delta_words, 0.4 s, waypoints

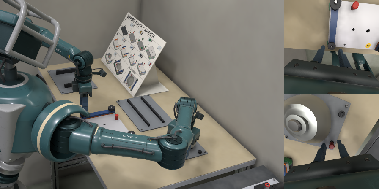R 210 970 1242, 1 100 0, 83 0 -56, 37. L -181 911 1443, 0 100 1, 31 1 -95, 43. Base. Camera 1002, 3 50 86, 100 -6 0

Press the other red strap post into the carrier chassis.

R close 37 L right 0 B500500500
